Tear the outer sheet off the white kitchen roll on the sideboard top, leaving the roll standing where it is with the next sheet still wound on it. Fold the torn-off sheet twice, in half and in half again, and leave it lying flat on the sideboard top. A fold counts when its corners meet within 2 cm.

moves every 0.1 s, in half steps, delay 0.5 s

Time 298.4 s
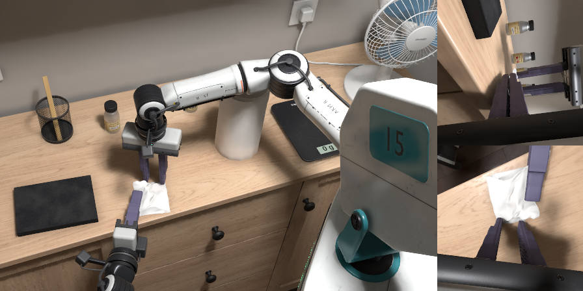C550 R480781454504600499401504515029e549700468 L470778441507509599501400509002e483745306

R496506499500492500500
R494506499500492500506
R494506499500492500500
R494506499500492500505
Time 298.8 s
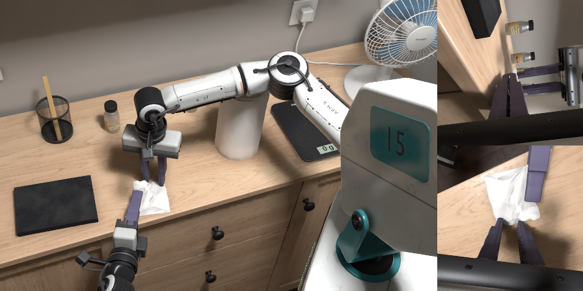C550 R479782454503600499401503514027e549701468 L470778441507509599501400509002e483745306

R494506499500494500500
R494506499500494500504
R494506499
R494506499500496500503
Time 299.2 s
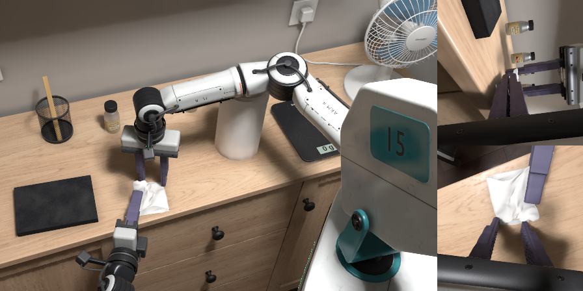C550 R478782453503600500400503508042e549701468 L470778441507509599501400509002e483745306

hold
R496506499500498500500
hold
hold
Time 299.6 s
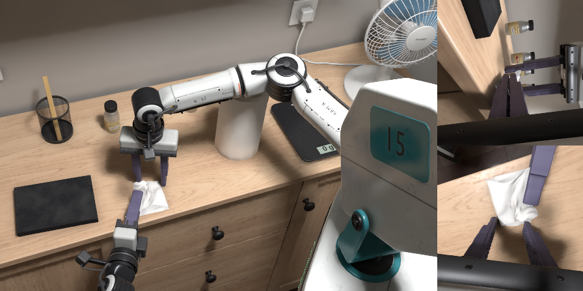C550 R477782453502600500400502504050e548701467 L471778441507509599501400509002e483745306

R500504498500500498500
hold
hold
hold
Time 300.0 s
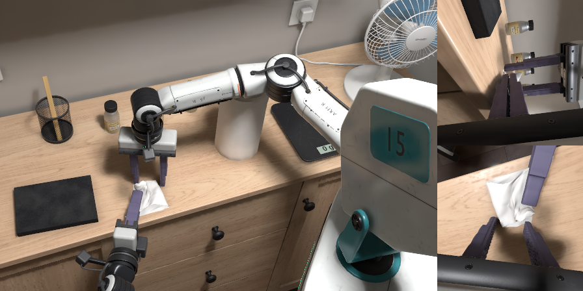C550 R476782453502600500400502502053e548701467 L470778441507509599501400509002e483745306

L500502500
L500504500
L500506500
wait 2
R500502500
R500488502
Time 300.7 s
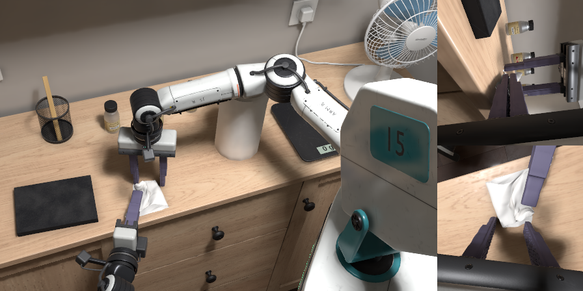C550 R476782453502600500400502502053e548701467 L470778441507509599501400509002e483745306

R500470502
R500452500
R501446494500502500489
R501454482500512500500
R498470468500524500476
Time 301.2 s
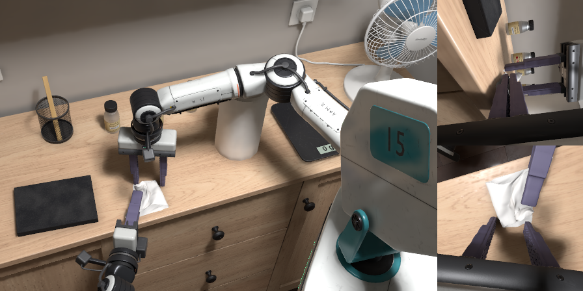C550 R477781453502600500400502501053e548701467 L470778441507508599501400508002e483745306

R494488457501536502500
R491500452501542502480e489484485
R492510465500536502500
R495516480500524502500
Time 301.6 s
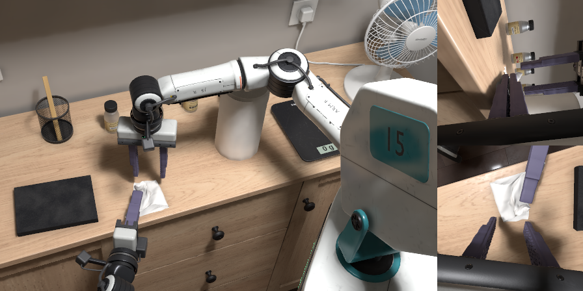C550 R477770451502600500400502505053e548696467 L470778441507508599501400508002e483745306

R499524498500512500500
R498524510 L500506500
R498522516
R497520520
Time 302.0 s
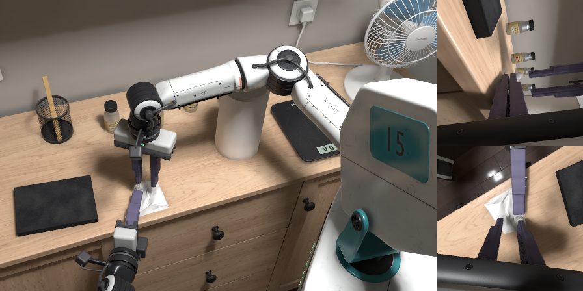C550 R475769443500600500405500532027e546693464 L470778441507508599501400508002e483745306

R498522516
R499524512
R499524510
R499522506
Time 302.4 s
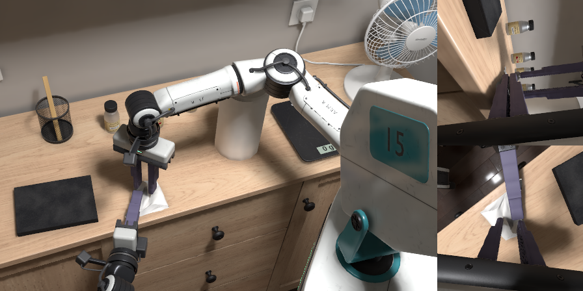C550 R475774443500600500407500537027e546696464 L470778441507508599501400508002e483745306

R499520504
R500516502
R500510502
hold
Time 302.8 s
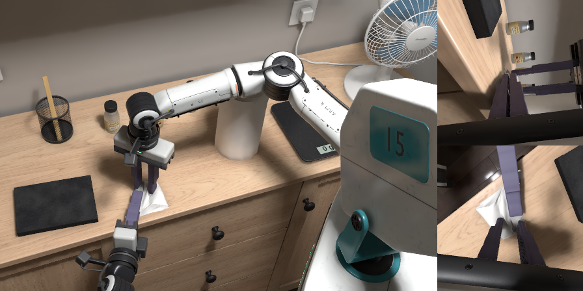C550 R474779446500600500407500537027e546698465 L470778441507508599501400508002e483745306

hold
L500496500498500500514
L500488502498500500522
L500482502
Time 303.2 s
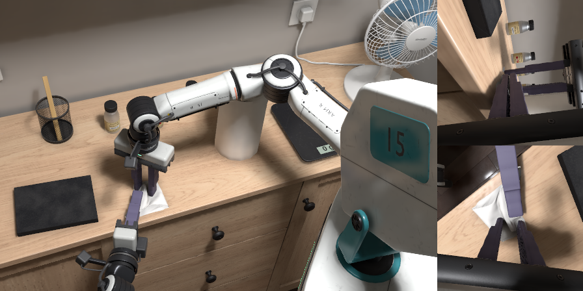C550 R474782447500600500407500537027e545700465 L471778441507508599501400508002e483745306

L500482502502500499500
L500484500
L499494496
L498498491
L498500485
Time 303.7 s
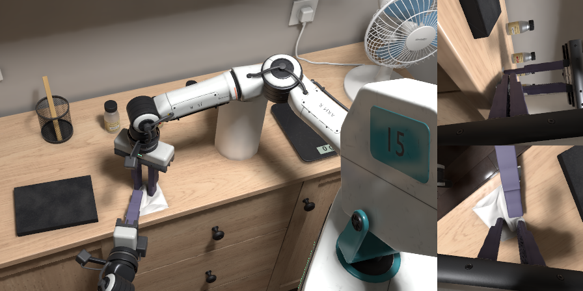C550 R474781447500600500407500537027e546700465 L470777441507510599501400510002e482744306

L498500477
R501508502500500500500 L499500473e494490474
L498500468
L498500468
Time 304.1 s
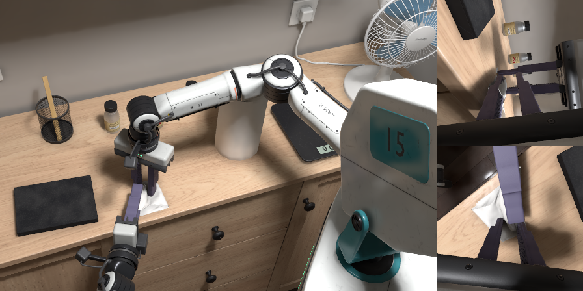C550 R474782447500600500407500537028e545700465 L471775441507509599501400509024e482743305

L496500468
L498500468
L498500475
L498500483
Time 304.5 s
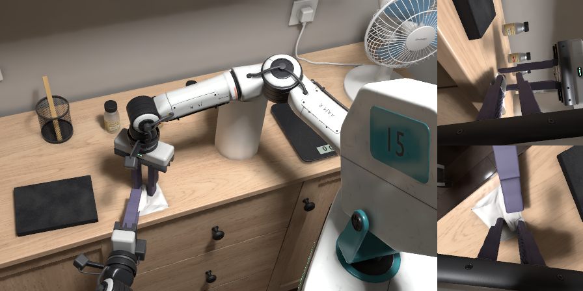C550 R474782447500600500407500537028e546700465 L470774436507509599500400509024e481742299

L500500492
hold
hold
hold
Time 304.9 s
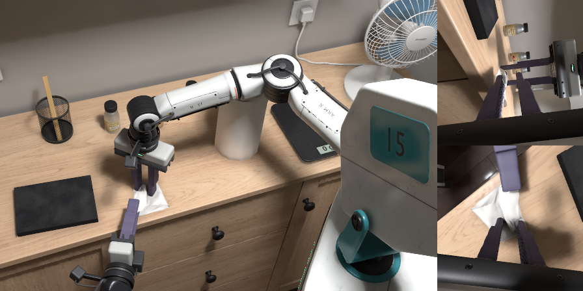C550 R474782447500600500407500537027e546700465 L470774428507509599501400509024e481741293

hold
hold
L498502501
hold
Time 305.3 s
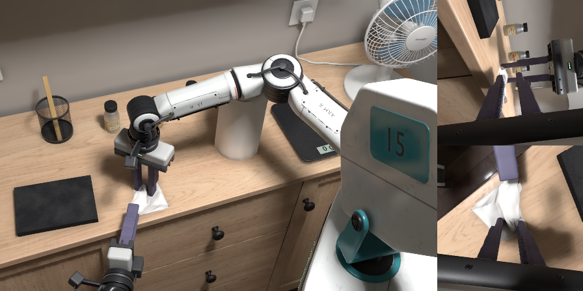C550 R474782447500600500407500537027e546700465 L470774427507509599501400508024e481741291

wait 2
L499500496
L499502487
L498502477
L497502470
L497502470
L497504470
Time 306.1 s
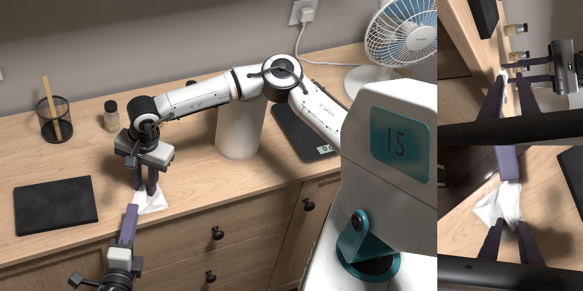C550 R474782447500600500407500537028e546700465 L469774427507508599501400508024e481741292

L498504477
L498502483
hold
hold
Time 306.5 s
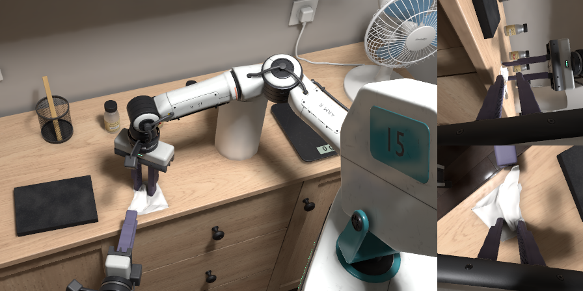C550 R474782447500600500407500537027e546700465 L469774421507509599501400509024e481741286

L500502500
hold
hold
hold
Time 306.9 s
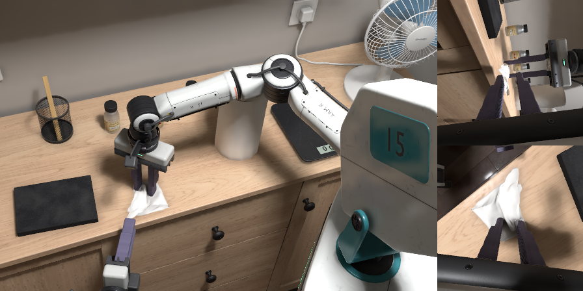C550 R474782447500600500407500537027e546700465 L469775417507509599501400509024e481740283

L501492513500500500476
L500484525
L501484537
L502490548
L503494554
L502498556
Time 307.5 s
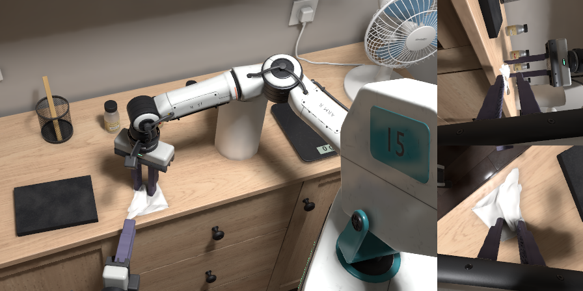C550 R474782447500600500407500537027e546700465 L469774417507508599501400508024e481740283

L503500554
L504504549
L502512540
L501518529
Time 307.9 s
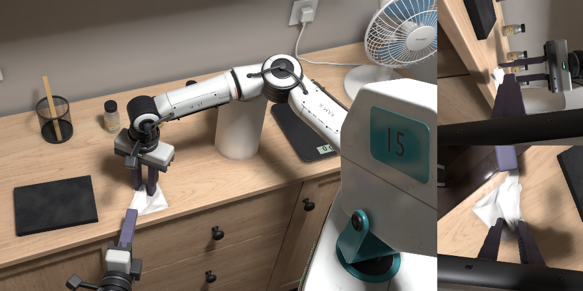C550 R474782447500600500407500537028e546700465 L469772426507508599501400508000e480740289

L499520518
L499522510
L500522508
L500520506
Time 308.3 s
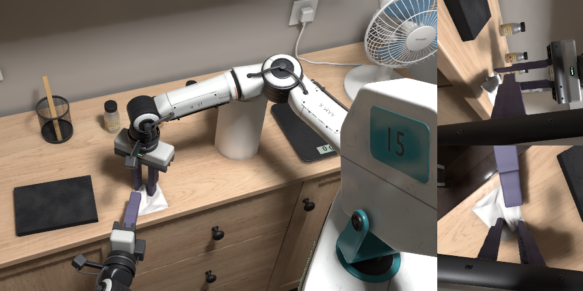C550 R474782447500600500407500537027e546700465 L470773438508508599501400508000e481742302

L499516504
L500512502
hold
hold
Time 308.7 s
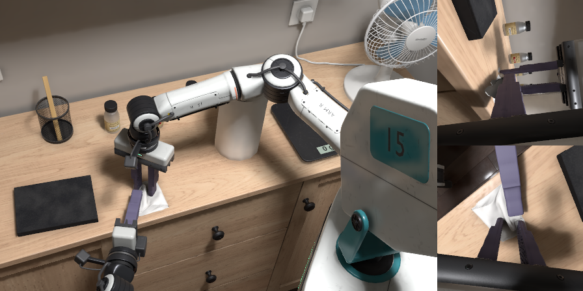C550 R474782447500600500407500537027e546700465 L470777441507508599501400508000e482745305

hold
R501492502
R502474500
R499462498500506500503
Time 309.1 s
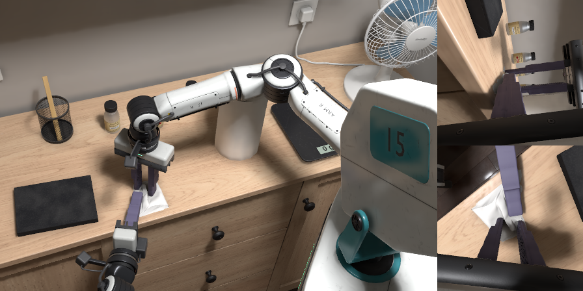C550 R474782447500600500407500537027e546700465 L470779441507508599501400508000e483746306

R501460496500516500505
R501474494500532500500
R502490490500550500507
R501500488500558498500
R501500488500556500500
R502506490500548500500
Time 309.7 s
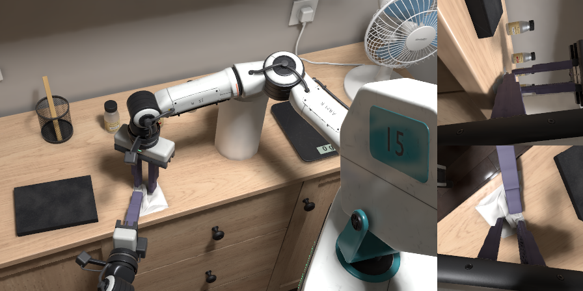C550 R474776447500600500409500541027e546697465 L470779441507508599501400508000e483746306

R504514493500538500500e499494498
R501522496500520500500
R502526500500506500500
R506530501
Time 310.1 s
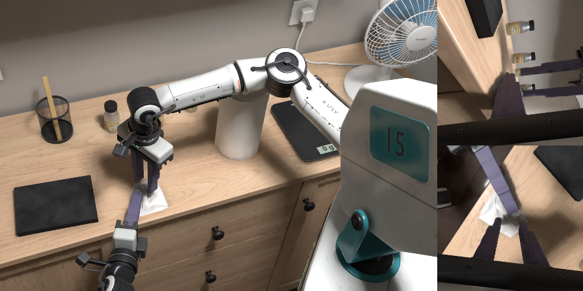C550 R475773444500600500429500571034e546695465 L470779441507508599501400508000e483746306

R506526501
R504520501
R500516502
R500510502
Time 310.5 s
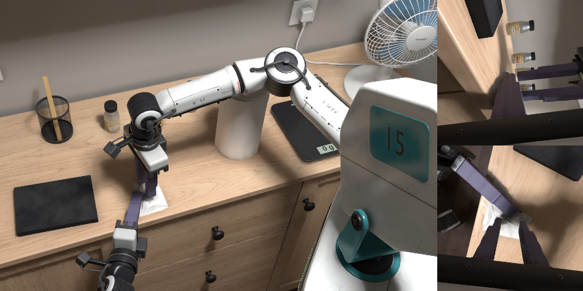C550 R475777443500600500447500585034e546695464 L470779441507508599501400508000e483746307

R500508502
R500492502
R500476502
R500468500
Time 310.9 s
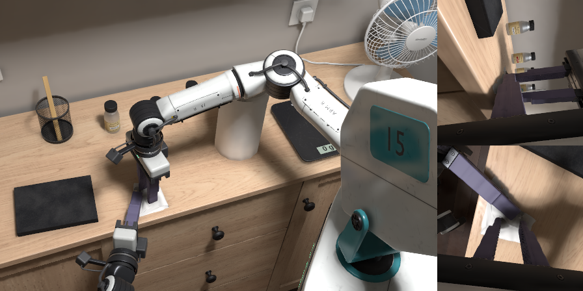C550 R476781443500600500447500585034e546697465 L470779441507508599501400508000e483746306

R500468500500500500507
R504470501497502503500
R507470504494504509513
R513464505490504514500
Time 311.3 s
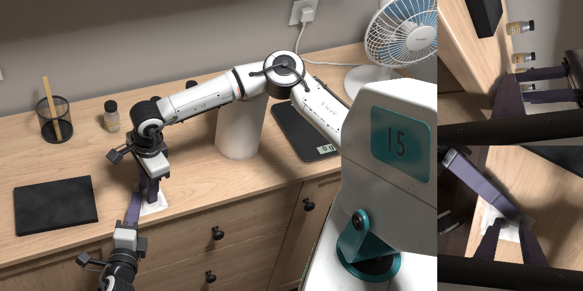C550 R476780444500600500447500585034e546696465 L470779441507508599501400508000e483746306

R515458506490506516500
R513460505492506515500
R509470504493504511500
R506484501
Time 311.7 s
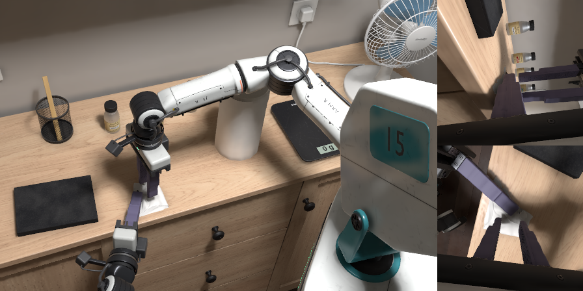C550 R477773444498600499448500586045e550693467 L470779441507508599500400508000e483746306

R500494500498500501503
hold
R500502500
hold
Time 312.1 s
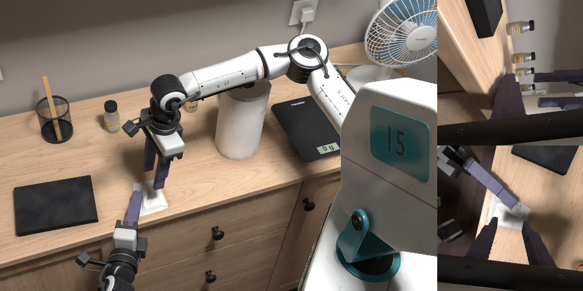C550 R480765445486599493452499588047e561691474 L470779441507508599501400508000e483746306

hold
hold
R490514508501508494475
R478526515504516491500
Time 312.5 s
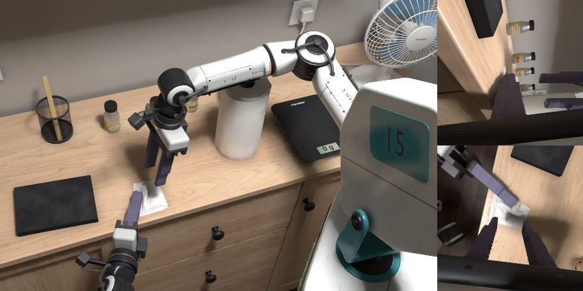C550 R480763445485598492452500588050e561691474 L470779441507508599501400508000e483746306

R468536519505520487500
R466542520506522485500
R465544522506522485500
R468542521507522487500
R478540515506514493500
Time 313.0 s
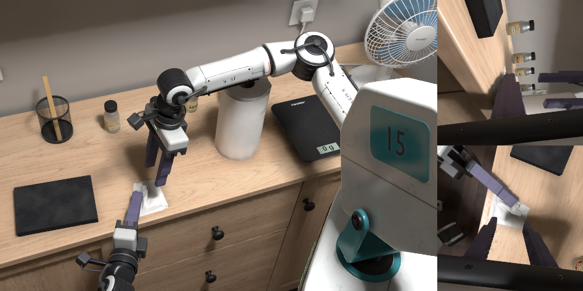C550 R479765446487599493455501589047e558692472 L470779441507508599501400508000e483746306

R490540508503506497500
R497530503
R498520501
R498510501
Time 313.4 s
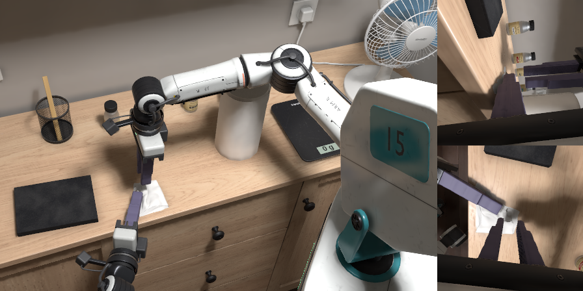C550 R472774450498600498471501596025e545696464 L470779441507508599501400508000e483746306

R497506503
R496506507
R496506509
R495506511
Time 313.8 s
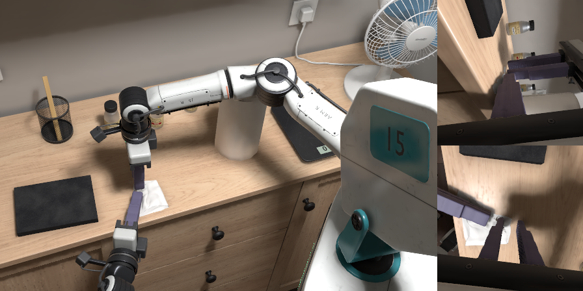C550 R470781452501600500475500597025e542700462 L470779441507508599501400508000e483746306

R495506511
R497504512
R498504510
hold
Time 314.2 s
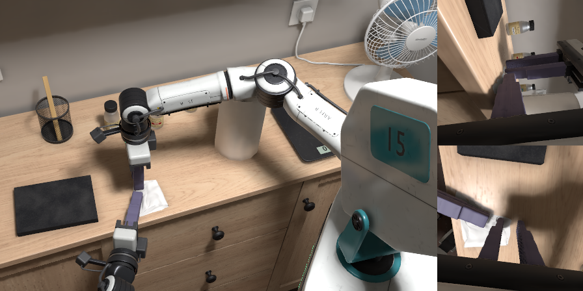C550 R469781452500600499475501597026e542701461 L470779441507508599501400508000e483746307

R499502506
R499488506 L499498498
R499472504 L499488496498500500510
R500464500 L500474492500500500507
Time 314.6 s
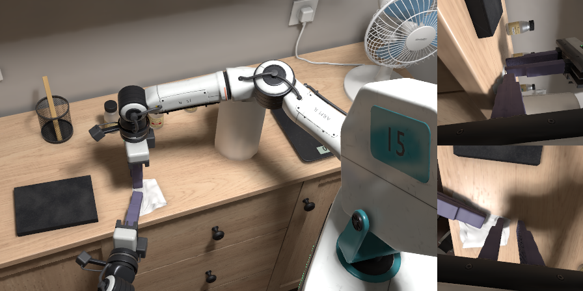C550 R468781454500600499475501597026e542701461 L470779441507508599501400508000e483746307

R503468497500502500511e504478499 L500466485500500500513
R508476492500506502500e515476508 L496474466
R515480483500510506522 L495486447500500500521
R520476476500516508500 L496494433e493482438
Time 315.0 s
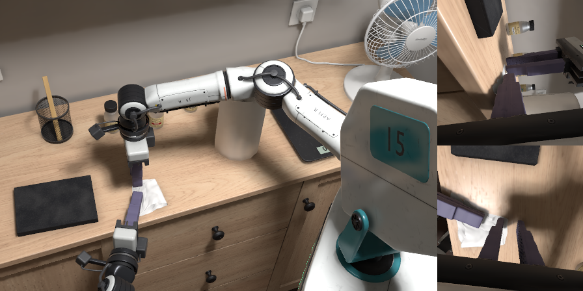C550 R468781454500600500475500597025e542701461 L470779441507508599500400508000e483746306

R524472471499520510530 L497496429502502500509e498484435
R526472470499520510500 L495496429
R529470468498520510511 L497498431
R529470468498520510500 L496498443
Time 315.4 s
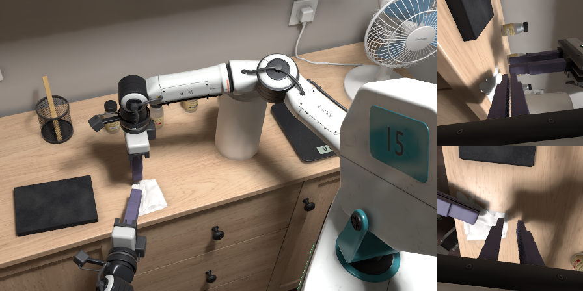C550 R469774453499600500478500598025e545695463 L470773435507509599500400509012e481742297

R526472470498520510503 L498498460
R523476475498518508500 L499498479
R518482480499514506500
R509490488
